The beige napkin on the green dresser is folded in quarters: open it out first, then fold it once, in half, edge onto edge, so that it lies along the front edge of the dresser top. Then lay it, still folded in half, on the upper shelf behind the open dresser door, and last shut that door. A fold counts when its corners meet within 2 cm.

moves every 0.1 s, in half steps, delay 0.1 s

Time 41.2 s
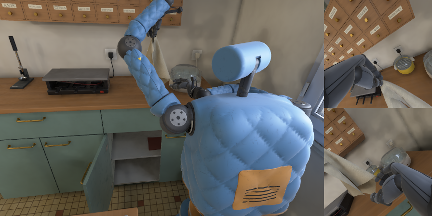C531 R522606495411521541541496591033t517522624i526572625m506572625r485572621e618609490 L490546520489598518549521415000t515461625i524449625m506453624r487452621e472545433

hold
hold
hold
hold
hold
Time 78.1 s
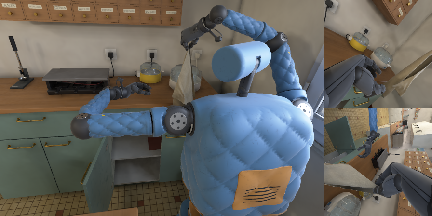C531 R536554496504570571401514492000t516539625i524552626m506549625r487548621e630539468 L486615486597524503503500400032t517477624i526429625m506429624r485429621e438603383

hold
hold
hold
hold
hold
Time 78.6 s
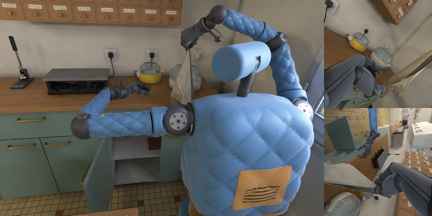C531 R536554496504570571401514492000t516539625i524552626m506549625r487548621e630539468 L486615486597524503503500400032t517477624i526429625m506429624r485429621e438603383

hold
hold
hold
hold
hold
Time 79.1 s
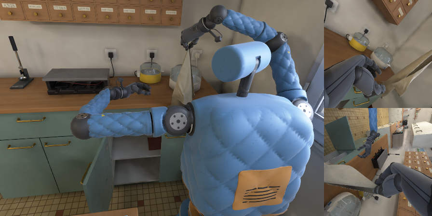C531 R536554496504570571401514492000t516539625i524552626m506549625r487548621e630539468 L486615486597524503503500400032t517477624i526429625m506429624r485429621e438603383

hold
hold
hold
hold
hold
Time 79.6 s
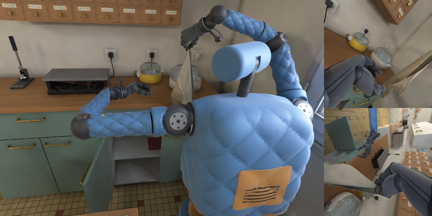C531 R536554496504570571401514492000t516539625i524552626m506549625r487548621e630539468 L486615486597524503503500400032t517477624i526429625m506429624r485429621e438603383

hold
hold
hold
hold
hold
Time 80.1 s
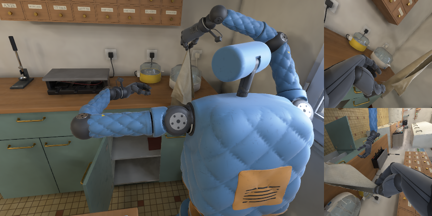C531 R536554496504570571401514492000t516539625i524552626m506549625r487548621e630539468 L486615486597524503503500400032t517477624i526429625m506429624r485429621e438603383

hold
hold
hold
hold
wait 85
L510496499502502499500e500496508
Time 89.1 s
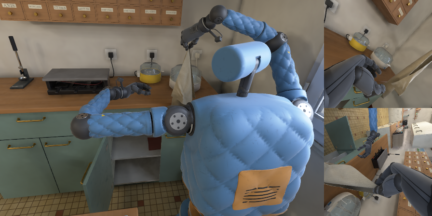C531 R536554496504570571401514492000t516539625i524552626m506549626r487548621e630539468 L486615486597524503503500400032t517477624i526429625m506429624r485429621e438603383

L519498500e500494513
Re497504503 L522500504503502501500e500506513
L526500502504504501500e501520516
L544504507508508500500e506564525
L566508515510512499500e513594542
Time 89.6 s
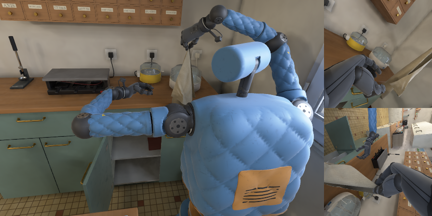C531 R536554496504570571401514492000t516539625i524552626m506549626r487548621e630539468 L490615487597524502501502400032t517477624i526429625m506429624r485429621e438604385

L577508520511514501500e517590553
L577508520511512501500
L566506517511510501500
L550502512508508500500
L529500506
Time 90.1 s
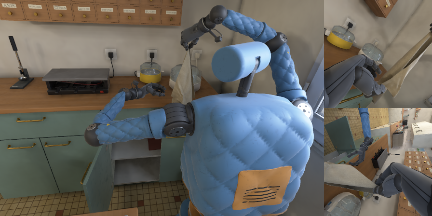C531 R536555496504570571401514492000t516539625i524552626m506549626r487548621e630539468 L508618492597524493490512401032t517477624i526429625m506429624r485429621e442624397

hold
hold
L501498497
hold
hold
L501498497
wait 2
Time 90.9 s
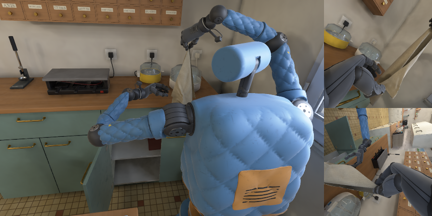C531 R536554496504570571401514492000t516539625i524552626m506549626r487548621e630539468 L512619493597524491488513402032t517477624i526429625m506429624r485429621e443626400

L501498497
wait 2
L508498500
L516502497
L526504496
L532506496
L532506496
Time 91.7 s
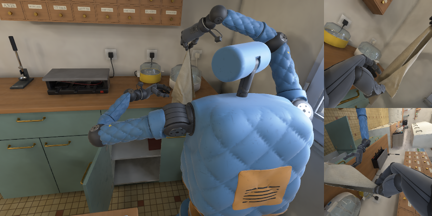C531 R536554496504570571401514492000t516539625i524552626m506549626r487548621e630539468 L514620493597524491488513402032t517477624i526429625m506429624r485429621e444627400

L532506496
L527504498
L520502498
L511500496
hold
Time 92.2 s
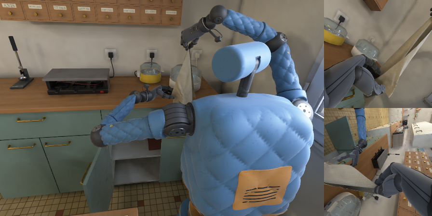C531 R536554496504570571401514492000t516539625i524552626m506549626r487548621e630539468 L522622493597524491488513402032t517477624i526429625m506429624r485429621e445629402

hold
hold
Lt500495500i500505500m500503501r500503500
Lt500494500i499506500m500504501r500504500
Lt500494500i499506500m500505500r500504500
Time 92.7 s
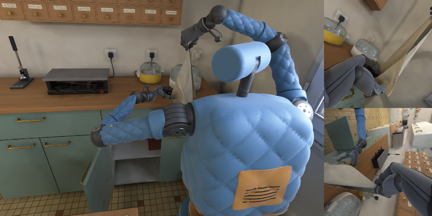C531 R536554496504570571401514492000t516539625i524552626m506549626r487548621e630539468 L522622492597524491488513402031t517477624i526429625m506430624r485429621e445629402

Lt500495500i499506500m500506500r500504500
Lt500496500i499506500m500506500r500504500
Lt500496500i499506500m500505500r500504500
Lt500496500i499507500m500506500r500504500
Lt500496500i499507500m500506500r500504500
